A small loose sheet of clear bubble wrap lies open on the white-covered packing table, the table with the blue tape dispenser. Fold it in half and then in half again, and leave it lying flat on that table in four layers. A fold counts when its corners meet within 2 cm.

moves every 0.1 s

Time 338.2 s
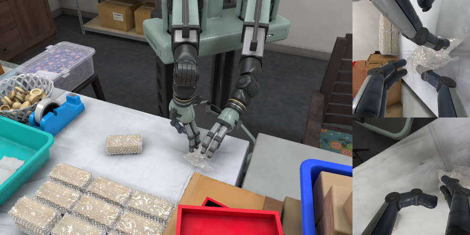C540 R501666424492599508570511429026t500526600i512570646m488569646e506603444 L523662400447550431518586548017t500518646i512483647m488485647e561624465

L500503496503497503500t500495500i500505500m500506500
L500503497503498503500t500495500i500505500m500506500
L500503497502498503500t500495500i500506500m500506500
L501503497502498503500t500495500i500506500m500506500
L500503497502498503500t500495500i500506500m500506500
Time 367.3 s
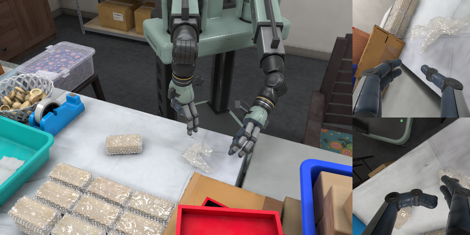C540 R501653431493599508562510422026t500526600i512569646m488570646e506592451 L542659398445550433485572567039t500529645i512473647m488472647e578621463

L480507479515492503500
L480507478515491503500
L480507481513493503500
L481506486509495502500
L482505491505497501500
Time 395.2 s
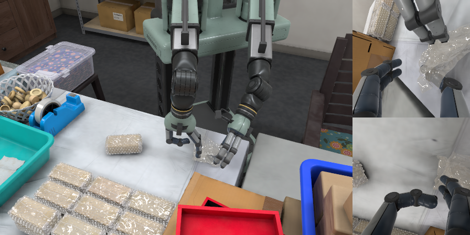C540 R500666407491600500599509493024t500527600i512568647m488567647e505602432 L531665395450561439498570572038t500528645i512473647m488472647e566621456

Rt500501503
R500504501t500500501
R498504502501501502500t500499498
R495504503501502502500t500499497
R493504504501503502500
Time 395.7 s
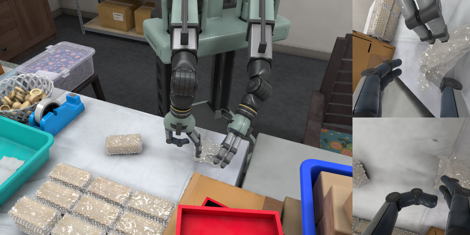C540 R499666407491600500599509492026t500526600i512569646m488569646e505603432 L531665395450561439498570572038t500528645i512473647m488472647e566621456

R492504505
R491504505501503503500
R491503505501503503500 Lt500515501
R491503505501504502500t500500501
R491502505501504502500
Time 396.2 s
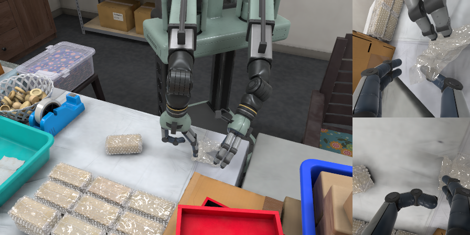C540 R496666409491600500599509488029t500526600i512571646m488574645e502603434 L531665395450561439498570572038t500528645i512473647m488472647e566621456

R492502506501505502500
R492502506501505502500
R493502506501505502500
R494501505501504502500
hold
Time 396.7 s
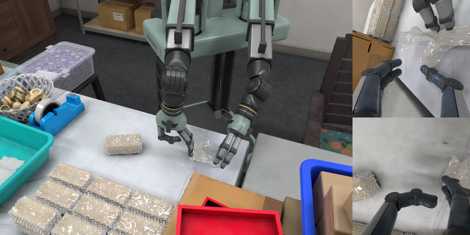C540 R493667411490600501598510481028t500526601i512570646m488572645e500603435 L531665395450561439498570572038t500528645i512473647m488472647e566621456

hold
hold
R500501500500500501500
Lt500515503
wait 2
R499496501501501501500
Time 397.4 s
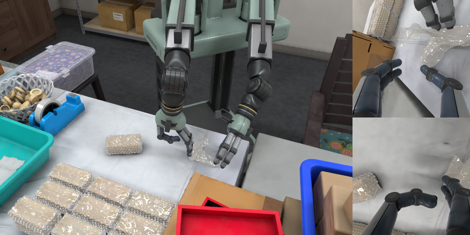C540 R492667412490599501598510480028t500526601i512570646m488572646e500603436 L531665395450561439498570572038t500528645i512473647m488472647e566621456

R497491503501503501500
R497485506501506501500 Lt500514502
R497482509500509501500
R498481512500511501500
R499481515500513500500
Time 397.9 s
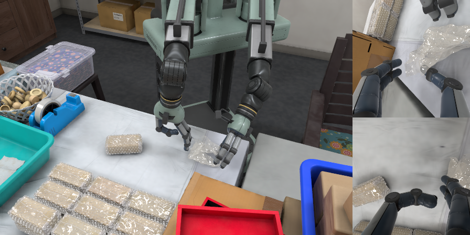C540 R491661415489599503595511470026t500526601i512570646m488570646e500599438 L531665395450561439498570572038t500528645i512473647m488472647e566621456

R502484517500514500500
R504487519500515500500
R506489519500516500500
R506490519501515500500
R504493513501511500500
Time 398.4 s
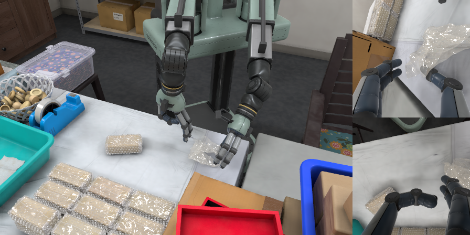C540 R493656423490599505587511452026t500526601i512569646m488570646e500595444 L531665395450561439498570572038t500528645i512473647m488472647e566621456

hold
R501498503500503500500
hold
hold
hold
R509497489500496500500
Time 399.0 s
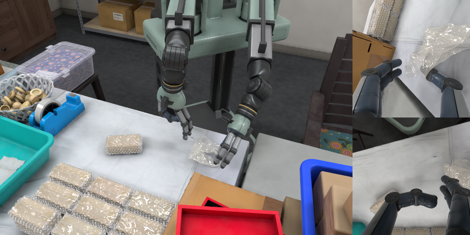C540 R493655424491599505585511448026t500526601i512569646m488570646e501594446 L531665395450561439498570572038t500528645i512473647m488472647e566621456

R517496480500493500500
R522498474500491499500
R522502474500491499500
R519507478500492499500
R516512482500493500500
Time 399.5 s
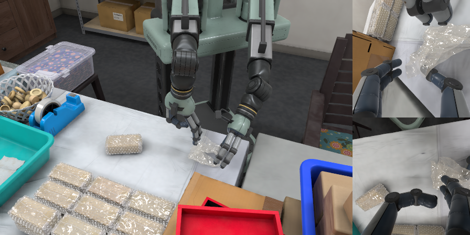C540 R500655416491599504590510457026t500526601i512569646m488570646e506594438 L531665395450561439498570572038t500528645i512473647m488472647e566621456

R512516488
R509518493
R506518496
R504517497
R503515498 Lt500513502
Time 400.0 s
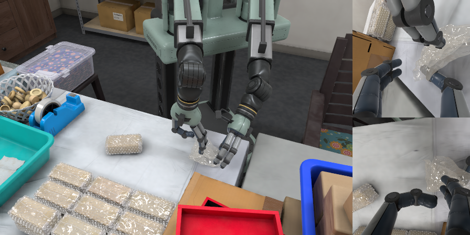C540 R504662412490599504591511461026t500526601i512569646m488570646e509599435 L531665395450561439498570572038t500528645i512473647m488472647e566621456

R502514499
R501512499
R500511500
R497509500500498500500
R495506500501496500500
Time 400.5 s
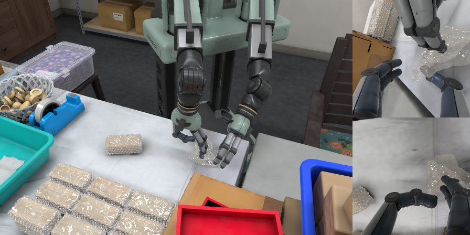C540 R504666412491600503592509461026t500526601i512570646m488570646e509603435 L531665395450561439498570572038t500528645i512473647m488472647e566621456

R493505499501494501500 L500505500
R491504499501493502500
R491504499501493502500
R490504500502493503500
R490504499502493503500
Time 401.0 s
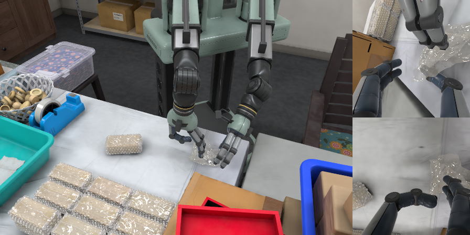C540 R501666412492600502595508469031t500526601i512573645m488575644e506603435 L531665395450561439498570572038t500528645i512473647m488472647e566621456

R489503499502493503500
R489503499501492503500
R489503499501492503500
R489503499501492503500
R490503499501492503500t500501501
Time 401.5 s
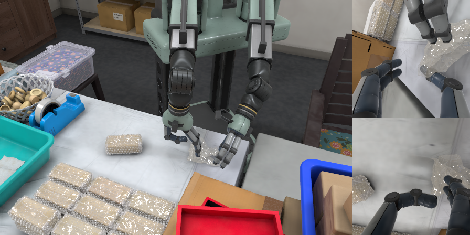C540 R498666411492600501597508479032t500526601i512574645m488576644e504603435 L531665395450561439498570572038t500528645i512473647m488472647e566621456

R492503499
hold
hold
hold
hold
R496503501
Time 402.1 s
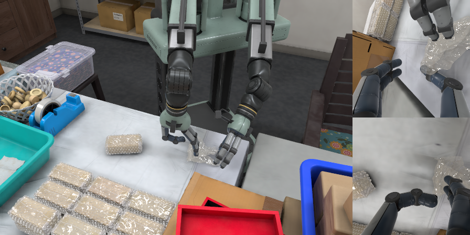C540 R496666411492600501598508483031t500527602i512575645m488576644e502603435 L531665395450561439498570572038t500528645i512473647m488472647e566621456

R494503502
R492503503501501502500
R492503503
R491503503
R492503503501501503500
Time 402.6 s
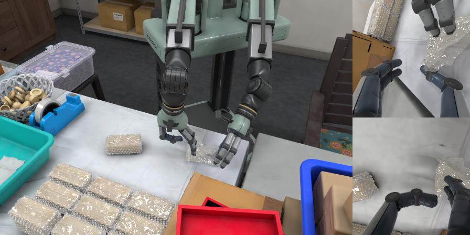C540 R494666412493600501598508483031t500527602i512575644m488577644e501603436 L531665395450561439498570572038t500528645i512473647m488472647e566621456

hold
hold
R496503501
hold
hold
hold
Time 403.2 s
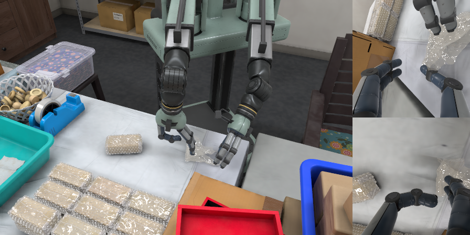C540 R493666412492600501598508482032t500527602i512575644m488577643e500603436 L531665395450561439498570572038t500528645i512473647m488472647e566621456

L502498500t500514502
L504491499
L510488497501499500500
L516486496502498501500t500509501
L517483497503497503500t500504500
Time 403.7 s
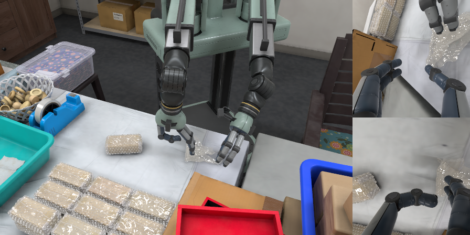C540 R493666412492600501598508482032t500527602i512575644m488577643e500603436 L533662394450562439497569572050t500539647i512473647m488472647e568619455

L514479500503496504500t500494499
L504478506504495505500t500490499
L493479510504495505500t500491499
L480486514504495505500
L472494516504495505500
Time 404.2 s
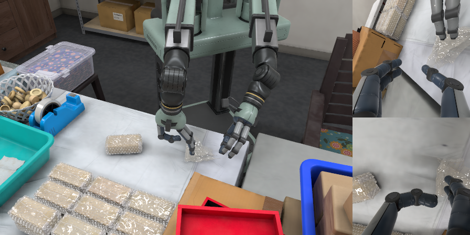C540 R493666412492600501598508482032t500527602i512575644m488577643e500603436 L534654396450562439488565575041t500530646i512473647m488472647e569612458

L471503515503496504500t500499500
L475509512t500499500
L482515508
L488519506
L493519503
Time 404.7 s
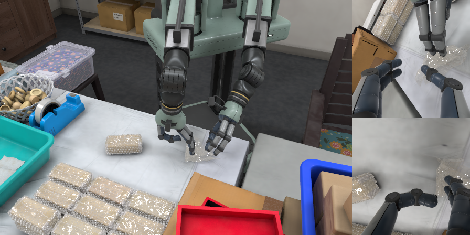C540 R493666412492600501598508482032t500527602i512575644m488577643e500603436 L525658401450561439483562576040t500529646i512473647m488472647e561615462

L496516502
L498514501
L499513500
L499512500
L500511500
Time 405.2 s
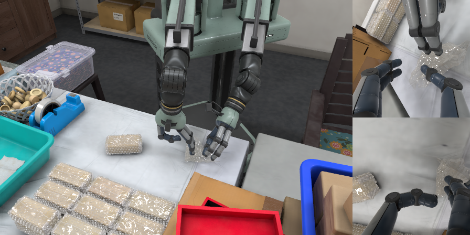C540 R493666412492600501598508482032t500527602i512575644m488577643e500603436 L523664402450561439483562576038t500528645i512473647m488472647e560620462

L500509500
Lt500503501
Lt500505501
Lt500507502
Lt500508502
Lt500510502
R500499500 Lt500511503
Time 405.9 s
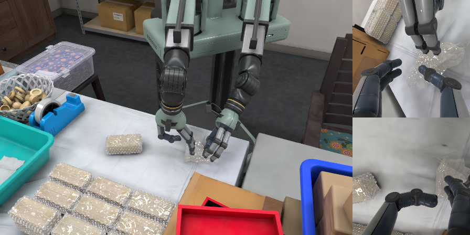C540 R493666412492600501598508482032t500527602i512575644m488577643e500603436 L523665402450561439483562577034t500524644i512473647m488472647e560621462

R503493498501500502500 Lt500512503
R503487497 Lt500512503
R501484496501499502500 Lt500513503
R496484495 Lt500513503
R491486494501498502500 Lt500514503
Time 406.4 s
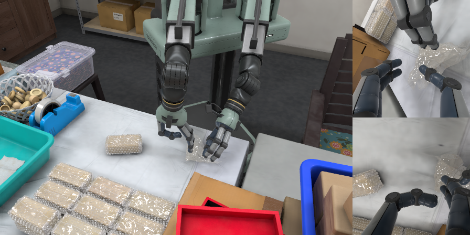C540 R493661411491600502598510483025t500527602i512570646m488570646e501599435 L523665402450561439483562577036t500526645i512473647m488472647e560621462

R489491494 Lt500514502
R492495496500499501500 Lt500515502
Rt500500501 L500505499500500500500t500515502
Rt500500502 Lt500516502
Rt500500501
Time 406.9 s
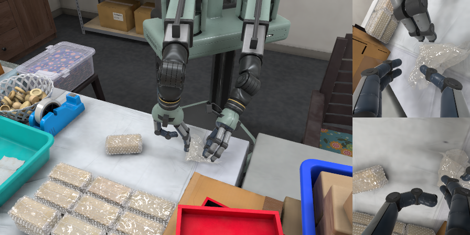C540 R490660410490599502598511484025t500527603i512569646m488570646e499598434 L523665402449561439482562577037t500527645i512473647m488472647e560621462

Rt500499497 Lt500516502
R500501500t500499497 Lt500516503
R501506499 Lt500517503
R501513499
R501516499 Lt500517502
R500517499 Lt500517502
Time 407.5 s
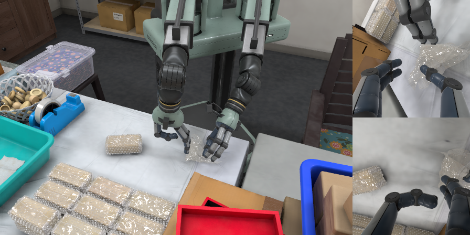C540 R490663410490599502598511484026t500526600i512569646m488570646e499600433 L523664401449561439482562577038t500528645i512473647m488472647e560621462

R500515499t500500501 Lt500518502
R500514500
R500512500
R500511500
R500508500 Lt500517502
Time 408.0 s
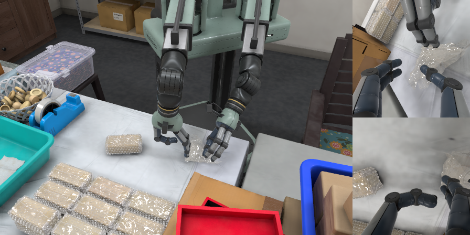C540 R490666410492600501598508484027t500526601i512570646m488571646e498603434 L523664402449561439482562577038t500528645i512473647m488472647e560621462

R501504500501500502500
R501495500
R501487501t500500499
R502484505501499503500
R503487509501498503500
